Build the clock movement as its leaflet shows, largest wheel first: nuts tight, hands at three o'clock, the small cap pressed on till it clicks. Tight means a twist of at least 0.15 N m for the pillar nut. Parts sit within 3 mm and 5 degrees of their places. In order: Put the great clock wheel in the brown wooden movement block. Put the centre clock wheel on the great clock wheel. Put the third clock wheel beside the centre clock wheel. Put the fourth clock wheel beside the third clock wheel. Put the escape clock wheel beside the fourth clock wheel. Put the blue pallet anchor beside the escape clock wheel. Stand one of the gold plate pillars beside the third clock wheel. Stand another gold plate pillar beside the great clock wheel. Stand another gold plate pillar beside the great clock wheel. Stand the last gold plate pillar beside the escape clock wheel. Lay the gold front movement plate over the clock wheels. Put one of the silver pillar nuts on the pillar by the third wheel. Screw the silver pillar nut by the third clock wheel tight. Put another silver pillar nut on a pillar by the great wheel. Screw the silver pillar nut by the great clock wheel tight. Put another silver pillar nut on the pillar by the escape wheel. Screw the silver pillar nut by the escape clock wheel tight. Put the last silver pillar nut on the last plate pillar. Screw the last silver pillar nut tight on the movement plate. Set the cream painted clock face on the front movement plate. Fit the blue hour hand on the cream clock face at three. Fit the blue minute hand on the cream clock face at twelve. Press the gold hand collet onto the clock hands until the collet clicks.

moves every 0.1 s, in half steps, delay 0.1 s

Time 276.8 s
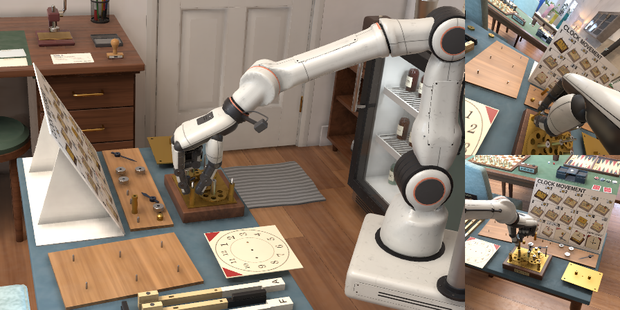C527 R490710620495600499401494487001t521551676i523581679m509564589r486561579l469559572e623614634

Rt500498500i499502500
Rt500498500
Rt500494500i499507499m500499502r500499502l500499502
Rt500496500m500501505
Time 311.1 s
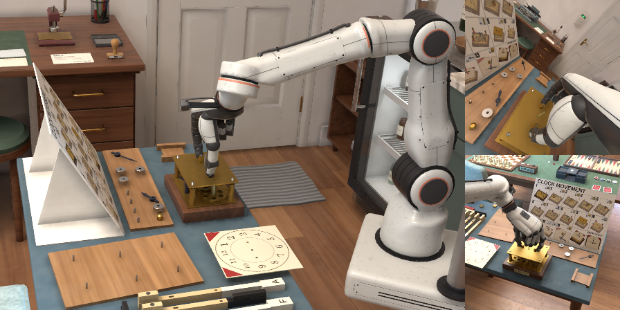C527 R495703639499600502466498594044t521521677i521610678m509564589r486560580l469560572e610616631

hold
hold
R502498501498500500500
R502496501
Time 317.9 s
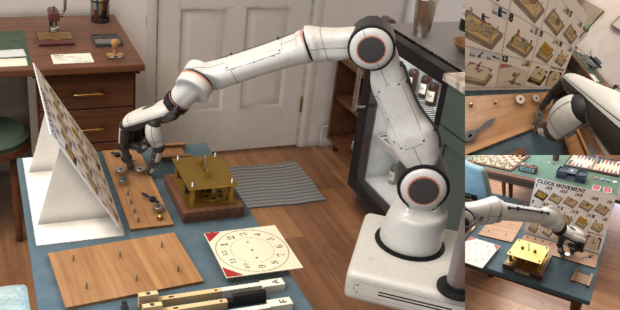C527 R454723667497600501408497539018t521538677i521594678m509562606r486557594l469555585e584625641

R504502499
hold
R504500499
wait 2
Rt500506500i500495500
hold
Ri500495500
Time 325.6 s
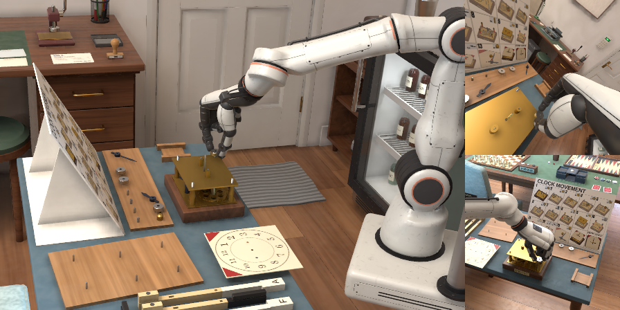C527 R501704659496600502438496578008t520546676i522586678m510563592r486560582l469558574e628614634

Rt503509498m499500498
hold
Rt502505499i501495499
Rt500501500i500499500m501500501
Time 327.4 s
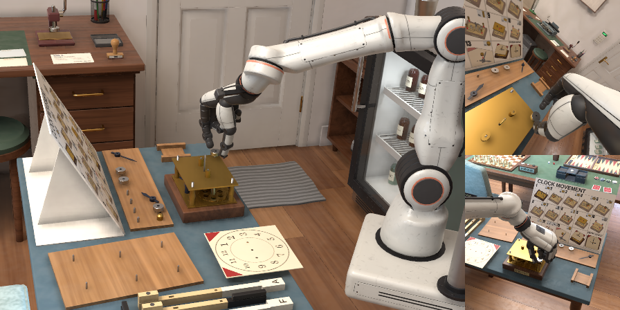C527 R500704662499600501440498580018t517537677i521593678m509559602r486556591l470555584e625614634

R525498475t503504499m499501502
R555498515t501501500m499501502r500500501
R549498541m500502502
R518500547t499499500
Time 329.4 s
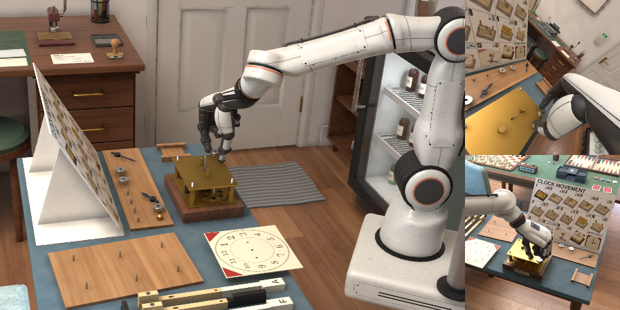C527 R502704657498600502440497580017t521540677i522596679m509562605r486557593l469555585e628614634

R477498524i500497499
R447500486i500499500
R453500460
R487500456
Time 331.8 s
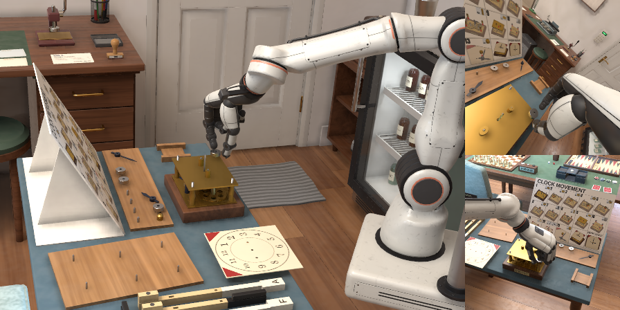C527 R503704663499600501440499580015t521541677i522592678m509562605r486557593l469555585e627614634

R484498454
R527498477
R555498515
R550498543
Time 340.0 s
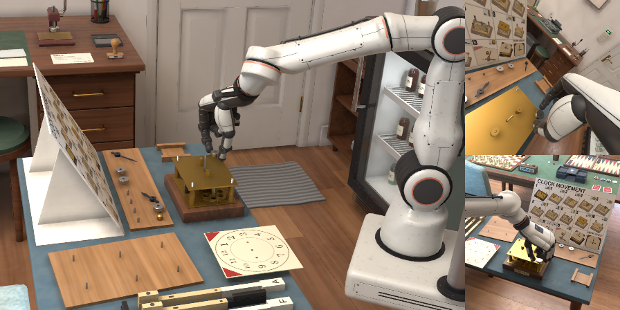C527 R501705659501600499440501580016t521540676i521593678m509562605r486557593l469555585e625614634

Rt500503501i500494500
Rt500505500i501493500
R502502501t500506500i500498500
Rt500506500i500499499
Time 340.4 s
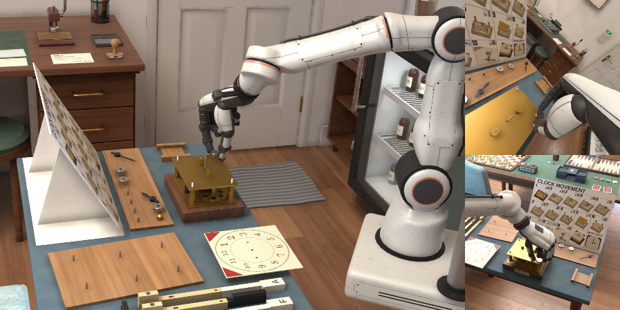C527 R501705659501600499440501580011t521543677i522588679m509562605r486557593l469555585e625614634

Rt501501500i501495499
Rt501506498i502488497m500500498r500500499l501500499
Rt501512496i503482495m500499495r500500496l501501496
Rt501517495i503479494
R502502500500508500500i503480494m500500495r500500496l501501496
R502504501500544500500m500500495r500500496l501501496
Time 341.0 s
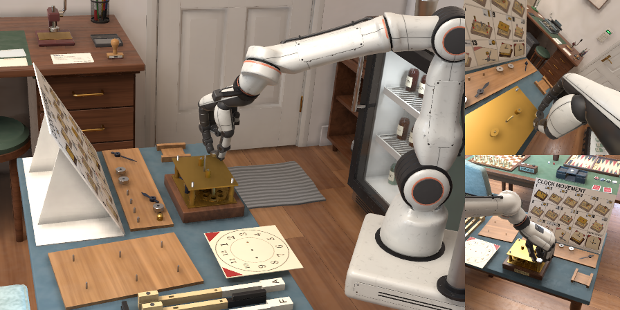C527 R501705659501600499440501580007t521545677i522586679m509561601r486557590l470556581e625614634

R504504501500574500500t502516495r500500496
R504504499502556500500m500500496r500501496l500501497
R504504499501522498500t504516495m500500496r499501496l500501497
hold
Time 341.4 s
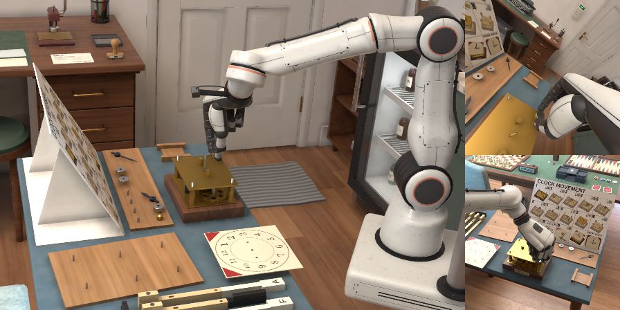C527 R501705659499600499472500596007t519545676i523586679m509562596r486557585l470557577e616615633

Rt506516496m500500496r499501496l500501497
R506504500500506498500t506519495i502479493m500501496l500501497
R504506501500534498500t507522493i503476491r500502498
R504508499500558498500t506523493m500502498r500502499
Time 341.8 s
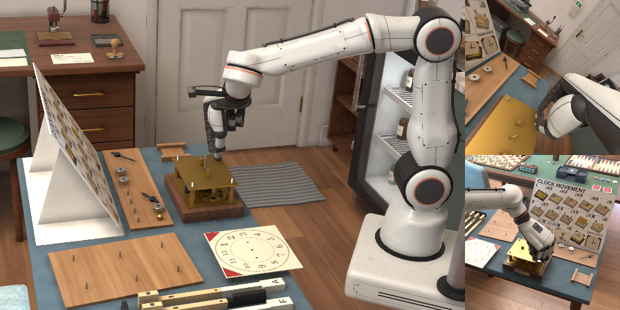C527 R501705660500600499475501597008t519545676i523586679m509562591r486558581l469559574e615615633

R503508497500544498500r500502499
Rm500501499r499502499
R508506498500504498500
hold
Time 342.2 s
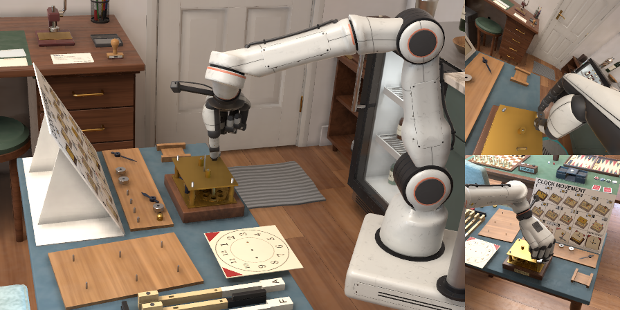C527 R500705660499600499503501600007t520546676i523585679m509564589r486560580l469559573e606616633

R508506498500506498500t506523493i503474491
R508508498500530498500t506525492i504473490
R508508498500552498500t507525492
R503508497500540498500
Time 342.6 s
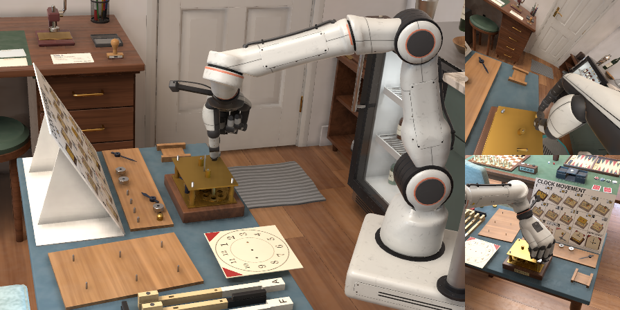C527 R501705660499600499512501599007t521546676i522585679m509564589r485561580l469559572e603617633

R501508498500516498500
hold
hold
R504508499500530498500
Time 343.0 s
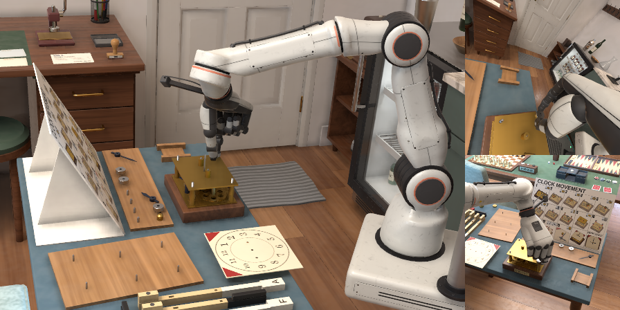C527 R501705660499600499529501596007t519547676i523585679m509564589r485561580l469559572e598619633

R504508499500554498500
R501508498501542498500
R501508498t510525492i504472489
hold
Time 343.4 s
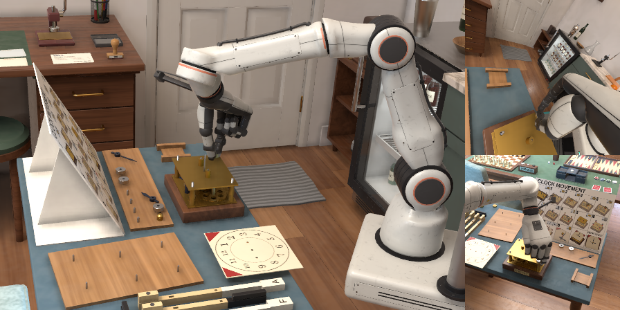C527 R501705660499600500552501586007t518547676i523585679m509564589r485561580l469559572e591621633

hold
R501508498500530500500
R501508498500556500500
R501508498500542498500t512524492
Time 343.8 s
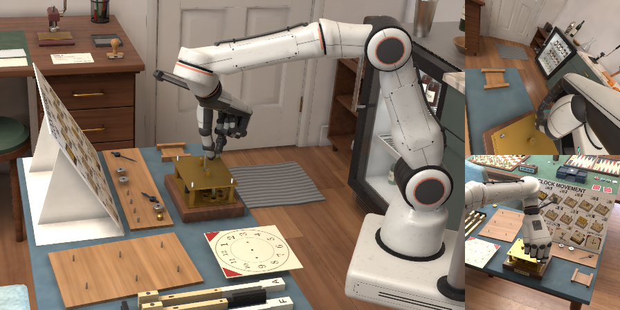C527 R501705660498600500559501581007t518547676i523585679m509564589r485561580l469559572e588622633

hold
hold
R501508498500530498500
R501508498500554498500t514525492
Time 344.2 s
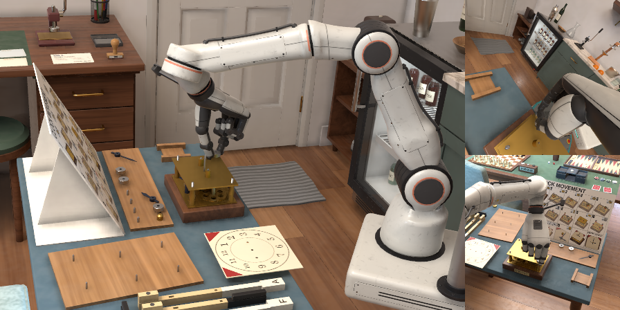C527 R501705660499600500572501569007t517547676i523585679m509564589r485561580l469559572e584625634

R500508498500540498500
hold
Rt517525492i503472489
hold
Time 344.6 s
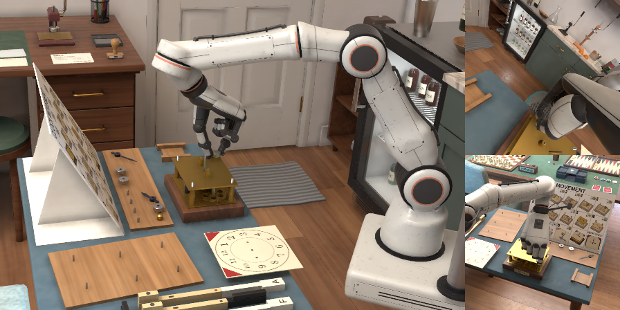C527 R501705660499600500587501549006t516547675i523586679m509564589r485561580l469559572e578628636

R501508498498506499500
R501508498500526498500t517525492i504473490
R500508498500542500500
R500508498500532500500
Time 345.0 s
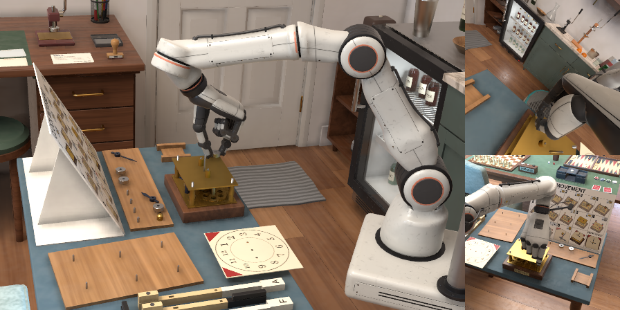C527 R501705660499600500590501543007t517547676i522586679m509564589r485561580l469559572e577629636

hold
hold
Rt513519495i503479493
Rt505506499i501493498
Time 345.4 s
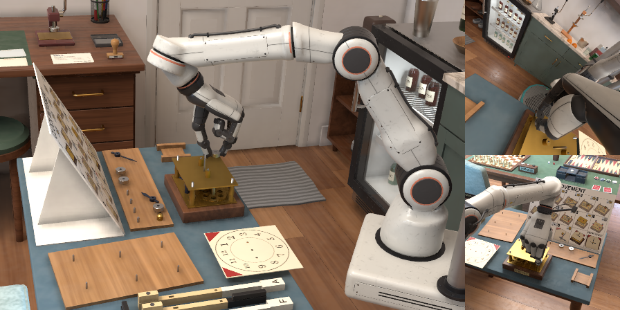C527 R501705660498600500595502531007t518547676i522586679m509564589r485561580l469559572e575630638

Rt500499500i500501500
Rt500498500i500501500
Rt500497500i499501500
Rt500496500i499501499
R502506500500502498500t501492501i499505499m500499502r500499502l500499502
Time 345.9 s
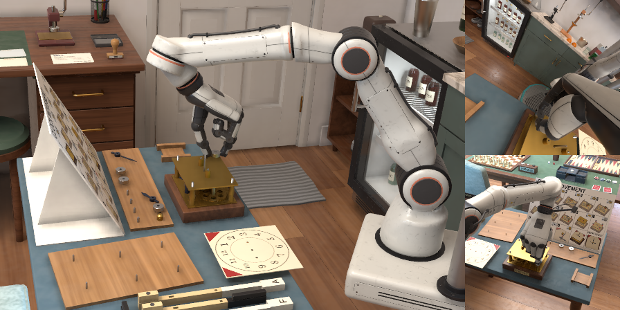C527 R501706660498600500595502530009t517547675i521590679m509564589r485561580l469559572e575630638

Rt503488502i500507499m500500503r501496504l501498505
Rt504486502i500505499m500498510r500497509l500498504
Rt505485503i500501500m500499506r500499506l501498508
Rt505486503m499499510r500500504
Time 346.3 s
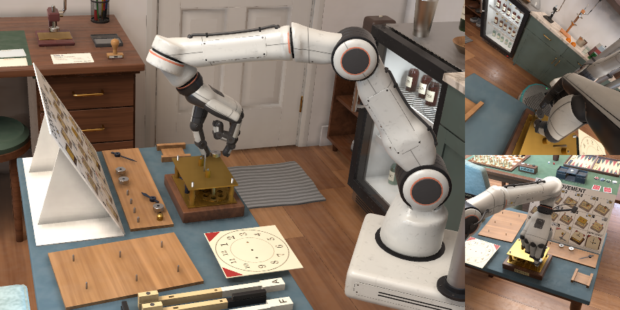C527 R501706660498600500595502530017t519541675i521597678m509562595r486557586l469557577e575630638

Rt504487503i500498500m499500507r500500503l501499506
Rt504488502m499500507r500500503
Rt505489502r500500503l501500502
Rm500500502r500500503
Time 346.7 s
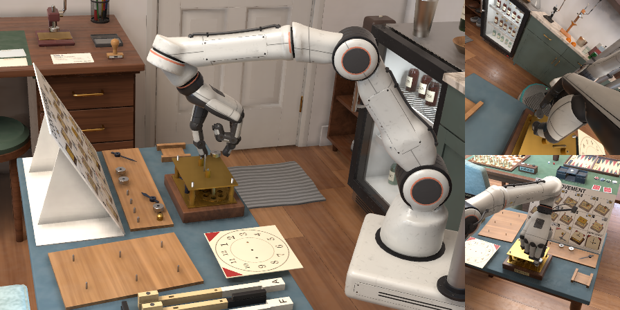C527 R501705659498600500595502530021t520536676i522595678m509562604r486557591l469555584e575630638

Rr500500503
R499502504
R499496504r500500501
R500486502t504495501
R500474500500498498500t500502500
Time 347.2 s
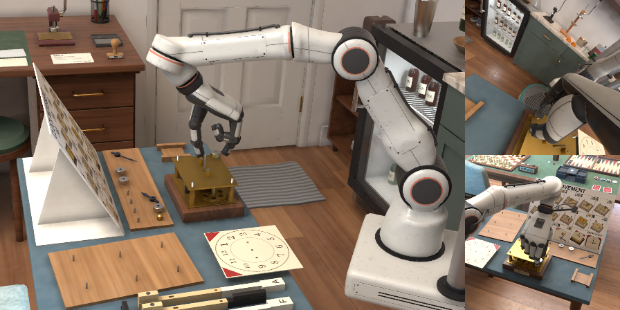C527 R501705660499600500595501530029t524528678i522595678m509561605r486557594l470556584e575630638

R488462501500484500500t497509499
R474460504500470500500t496511499
R462468503502464500500t497508499
R453476503502462500500t499504499
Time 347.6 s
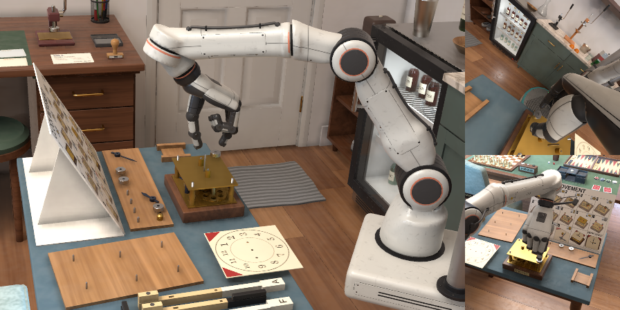C527 R498698660499600499591501541023t523534678i522595678m509561605r486557594l470556584e574631637

R453486503500462500500
R454488505500460500500
R455492503502462501500
R455494503503462503500
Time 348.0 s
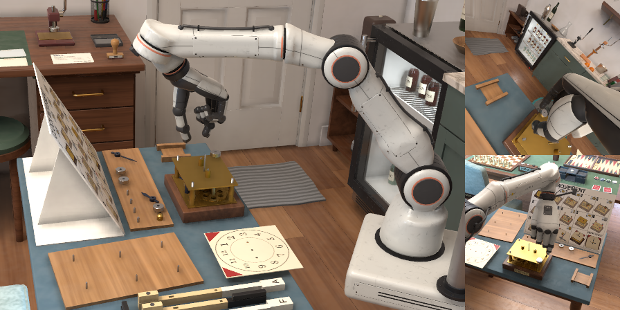C527 R488695661501600499576500565019t522538677i522595678m509561605r486557594l470556584e569635635

R456496505500460502500
R458496504500460502500
R460498504501462504500
R459500502501462504500
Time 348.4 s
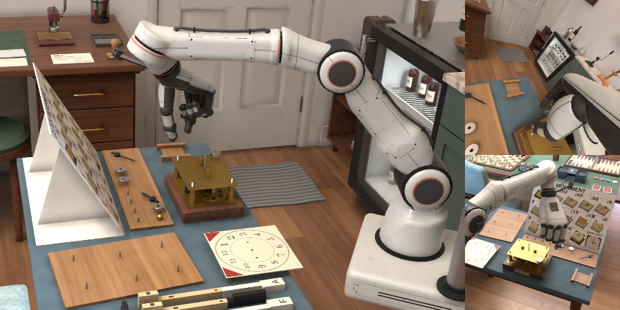C527 R478694662502600500554499584019t522538677i522595678m509561605r486557594l470556584e567636633

R460502504501462504500
R460504504501462504500
R460504504501460504500
R462506503501460504500
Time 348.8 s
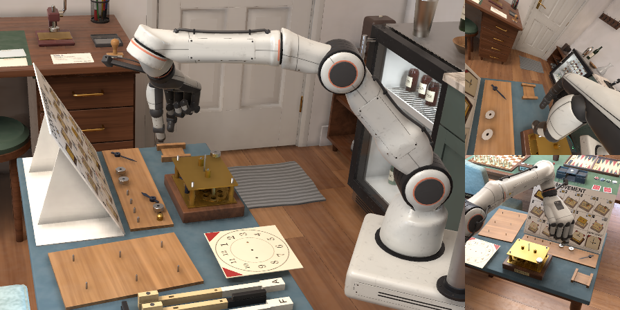C527 R469695662502600501528498596019t522538677i522595678m509561605r486557594l470556584e567636632

R464508503501462504500
R464510503499462504500
R461512501499460504500
R462514503501460504500
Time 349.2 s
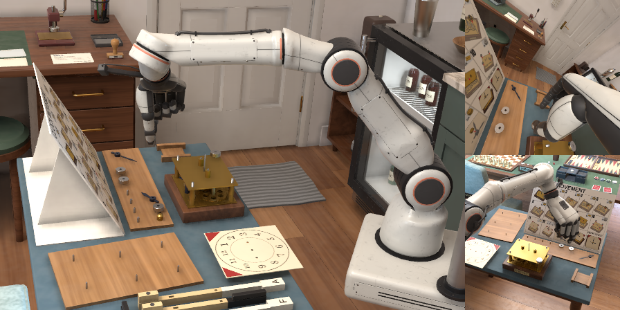C527 R460697663502600502499498600019t522538677i522595678m509561605r486557594l470556584e569635632

R464516503501462504500
R464518505499462504500
R464522505499462504500
R466528504499462504500
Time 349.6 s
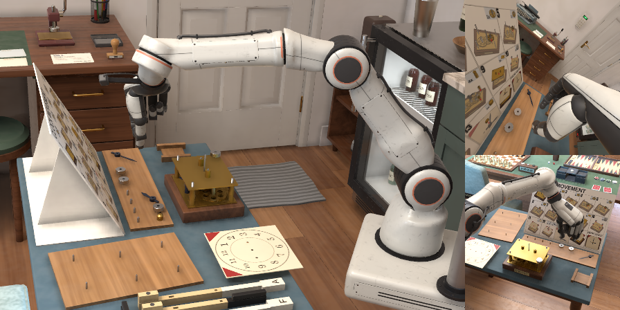C527 R452701663501600503470498595019t522538677i522595678m509561605r486557594l470556584e570634633

R467534502499460504500
R472538503499462504500
R480540503500464506500
R486544501500466506500
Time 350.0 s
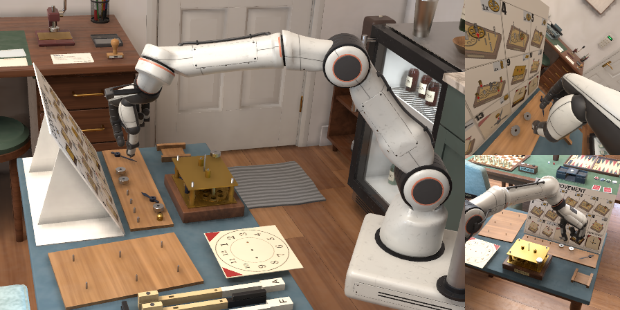C527 R444709664501600503443498582019t522538677i522595678m509561605r486557594l470556584e570634636

R492538502499472504500
R496528501497480505500
R500514500
R504504501499498502500
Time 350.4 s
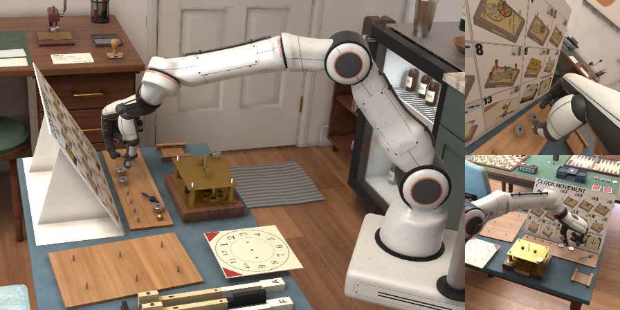C527 R442717664499600503428497570019t522538677i522595678m509561605r486557594l470556584e572632638

hold
hold
R500504500
R500512500
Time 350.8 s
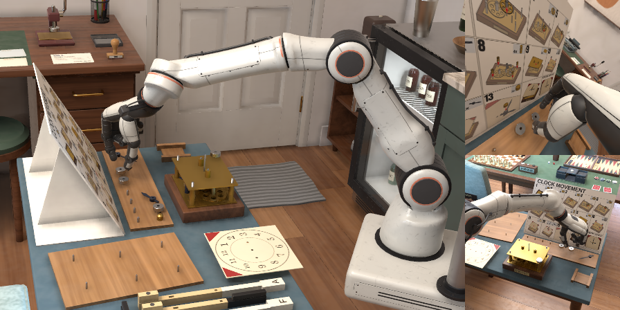C527 R442718664498600502427497568019t522538677i522595678m509561605r486557594l470556584e572632638

R502520500
R502522500
R502518500
R502512501
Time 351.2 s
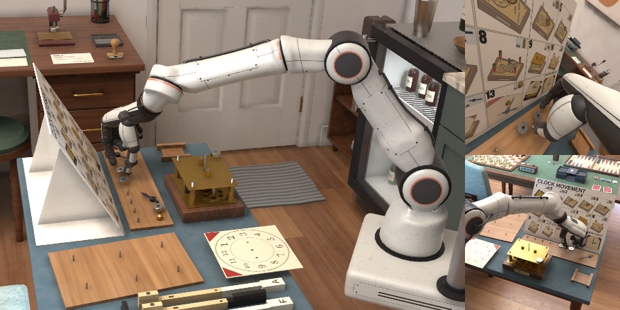C527 R442722664498600502427497568019t522538677i522595678m509561605r486557594l470556584e571633638

R502506501
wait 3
R502502501
hold
hold
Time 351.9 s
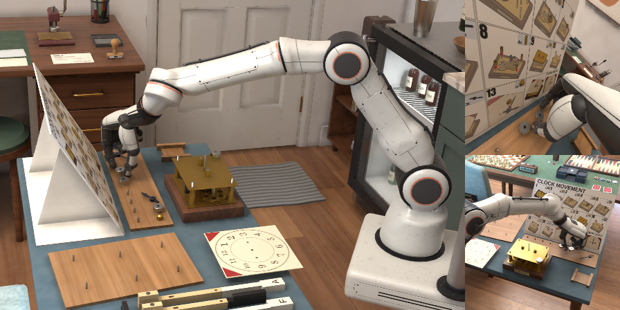C527 R441724664498600502426497568019t521538676i522595678m509561605r486557594l470556584e571633638

Rt500504500i500495500
hold
Ri500494500
Rt500505500i500494500
Rt500505500i500494500
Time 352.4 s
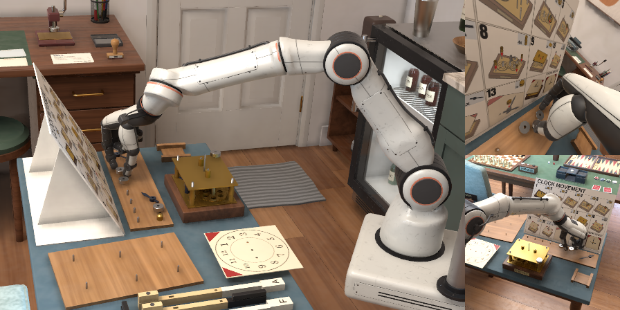C527 R441723664498600502427497568015t521540677i522591678m509561605r486557594l470556584e571633638

Rt500505500i501494500
R502502501t500506500i501494500
Rt500503499i500496499
Rt501507498i501494498m500500498r500500498l500500498
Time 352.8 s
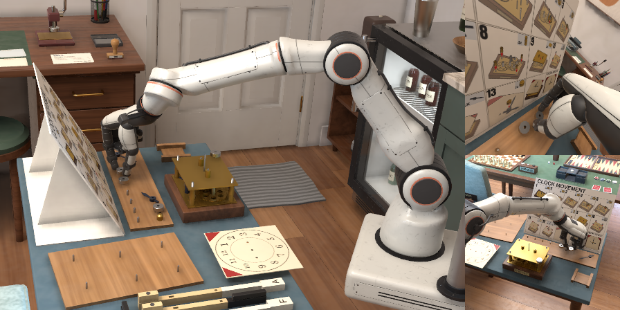C527 R441723664498600502427497568009t521543678i522585679m509561605r486557594l470556584e571633638

Rt501511496i501490496m500500495r500500496l501500496
Rt501511497r500500496
Rt501512497m500500495r500500496l501501496
Rm500500496r500500496l501501496
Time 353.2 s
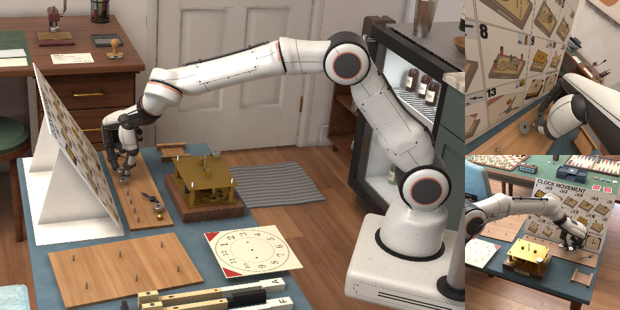C527 R441724664498600502427497568008t521543677i522584678m509562601r486557590l470556581e571633638

Rm500500496r500501496
Rm500500496r500501496l500501497
Rm500500496r500501496l500501497
Rm500500496r500501496l500501497
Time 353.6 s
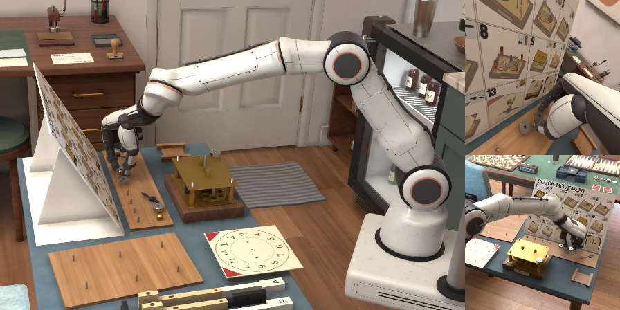C527 R441724664498600502427497568009t521543677i522584678m509562597r486558585l470557577e571633638

R502500501m500500496r499501496l500501497
R502498501m500500496r499501497
R502494501
R502488501m500501497r500502499l500501499
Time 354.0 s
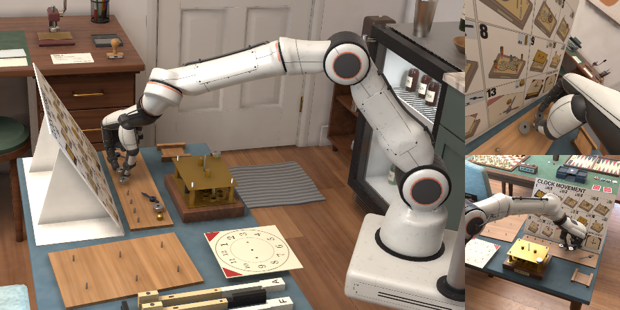C527 R442723664498600502427497568008t521544677i522584678m509562591r486559581l469559573e571633638

R502482501
R502478501
R502482501
hold
